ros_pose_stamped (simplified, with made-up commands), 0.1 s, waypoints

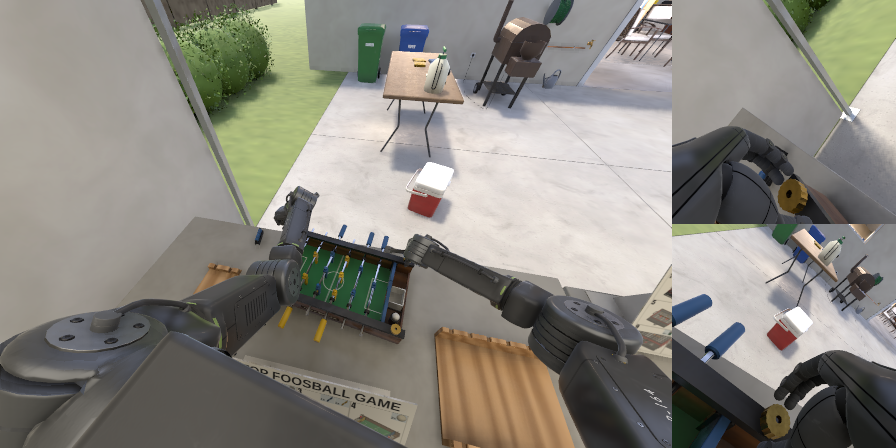R 603 -45 104, 0 -1 -100, 100 -4 0, 37, tips 12 14 104, 20 63 105, 5 64 105, -9 34 50, -18 34 45. L 590 403 107, 0 0 -100, -13 -99 0, 38, tips 13 -14 105, 20 -65 105, 6 -64 105, -8 -34 50, -18 -34 45. Base. Camera 128 29 748, 62 24 -75, 36 -93 0
right_pose: {position: {x: 0.6034, y: -0.0452, z: 0.1037}, orientation: {x: 0.722, y: 0.692, z: -0.004, w: 0.002}}
right_gripper: {position: 0.0371}
right_thumb: {thumb_x: 0.0120, thumb_y: 0.0138, thumb_z: 0.1044}
right_index: {index_x: 0.0197, index_y: 0.0635, index_z: 0.1049}
right_middle: {middle_x: 0.0051, middle_y: 0.0636, middle_z: 0.1047}
right_ring: {ring_x: -0.0087, ring_y: 0.0344, ring_z: 0.0500}
right_little: {little_x: -0.0183, little_y: 0.0335, little_z: 0.0451}
left_pose: {position: {x: 0.5897, y: 0.4026, z: 0.1066}, orientation: {x: 0.998, y: -0.066, z: -0.002, w: 0.002}}
left_gripper: {position: 0.0376}
left_thumb: {thumb_x: 0.0130, thumb_y: -0.0143, thumb_z: 0.1046}
left_index: {index_x: 0.0198, index_y: -0.0645, index_z: 0.1053}
left_middle: {middle_x: 0.0055, middle_y: -0.0644, middle_z: 0.1053}
left_ring: {ring_x: -0.0085, ring_y: -0.0338, ring_z: 0.0500}
left_little: {little_x: -0.0184, little_y: -0.0335, little_z: 0.0451}
base: {forward: 0.0000, left: 0.0000, turn_left: 0.000}

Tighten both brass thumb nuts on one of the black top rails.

right_pose: {position: {x: 0.6034, y: -0.0452, z: 0.1017}, orientation: {x: 0.283, y: 0.959, z: -0.002, w: 0.002}}
right_gripper: {position: 0.0381}
right_thumb: {thumb_x: 0.0123, thumb_y: 0.0137, thumb_z: 0.1049}
right_index: {index_x: 0.0197, index_y: 0.0645, index_z: 0.1047}
right_middle: {middle_x: 0.0051, middle_y: 0.0649, middle_z: 0.1045}
right_ring: {ring_x: -0.0088, ring_y: 0.0343, ring_z: 0.0551}
right_little: {little_x: -0.0185, little_y: 0.0341, little_z: 0.0469}
left_pose: {position: {x: 0.5916, y: 0.4034, z: 0.1046}, orientation: {x: 1.000, y: 0.013, z: -0.001, w: 0.001}}
left_gripper: {position: 0.0390}
left_thumb: {thumb_x: 0.0122, thumb_y: -0.0142, thumb_z: 0.1046}
left_index: {index_x: 0.0200, index_y: -0.0648, index_z: 0.1050}
left_middle: {middle_x: 0.0055, middle_y: -0.0646, middle_z: 0.1052}
left_ring: {ring_x: -0.0085, ring_y: -0.0334, ring_z: 0.0540}
left_little: {little_x: -0.0183, little_y: -0.0327, little_z: 0.0479}
base: {forward: 0.0000, left: 0.0002, turn_left: 0.000}
